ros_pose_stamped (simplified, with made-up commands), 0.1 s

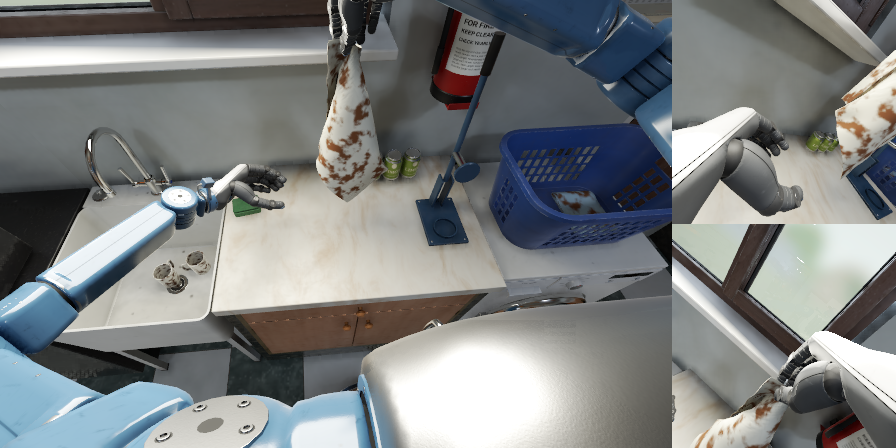R 764 111 1498, 30 7 -95, 93 20 31, 0, tips 20 60 177, 30 82 177, 5 80 179, -18 75 173, -39 78 155. L 723 302 1104, -1 -86 -50, -100 1 1, 70, tips 21 -21 176, 30 -112 178, 6 -112 178, -18 -114 173, -39 -116 155. Camera 122 185 1791, 56 -5 -82, -9 -100 0
right_pose: {position: {x: 0.7638, y: 0.1110, z: 1.4979}, orientation: {x: 0.621, y: 0.768, z: 0.124, w: 0.097}}
right_gripper: {position: 0.0000}
right_thumb: {thumb_x: 0.0196, thumb_y: 0.0602, thumb_z: 0.1765}
right_index: {index_x: 0.0297, index_y: 0.0819, index_z: 0.1774}
right_middle: {middle_x: 0.0052, middle_y: 0.0797, middle_z: 0.1788}
right_ring: {ring_x: -0.0176, ring_y: 0.0752, ring_z: 0.1730}
right_little: {little_x: -0.0393, little_y: 0.0778, little_z: 0.1550}
left_pose: {position: {x: 0.7226, y: 0.3020, z: 1.1039}, orientation: {x: 0.612, y: -0.614, z: 0.349, w: 0.356}}
left_gripper: {position: 0.0701}
left_thumb: {thumb_x: 0.0215, thumb_y: -0.0207, thumb_z: 0.1763}
left_index: {index_x: 0.0301, index_y: -0.1120, index_z: 0.1780}
left_middle: {middle_x: 0.0055, middle_y: -0.1123, middle_z: 0.1780}
left_ring: {ring_x: -0.0176, ring_y: -0.1135, ring_z: 0.1730}
left_little: {little_x: -0.0390, little_y: -0.1157, little_z: 0.1550}

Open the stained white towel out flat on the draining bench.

right_pose: {position: {x: 0.7638, y: 0.1110, z: 1.4981}, orientation: {x: 0.621, y: 0.768, z: 0.124, w: 0.097}}
right_thumb: {thumb_x: 0.0258, thumb_y: 0.0984, thumb_z: 0.1580}
right_index: {index_x: 0.0286, index_y: 0.0642, index_z: 0.1707}
right_middle: {middle_x: 0.0063, middle_y: 0.0655, middle_z: 0.1723}
left_pose: {position: {x: 0.7227, y: 0.3020, z: 1.1039}, orientation: {x: 0.612, y: -0.614, z: 0.349, w: 0.356}}
left_gripper: {position: 0.0703}
left_thumb: {thumb_x: 0.0216, thumb_y: -0.0204, thumb_z: 0.1764}
left_index: {index_x: 0.0300, index_y: -0.1124, index_z: 0.1780}
left_middle: {middle_x: 0.0055, middle_y: -0.1120, middle_z: 0.1780}
left_ring: {ring_x: -0.0176, ring_y: -0.1133, ring_z: 0.1730}
left_little: {little_x: -0.0390, little_y: -0.1156, little_z: 0.1550}
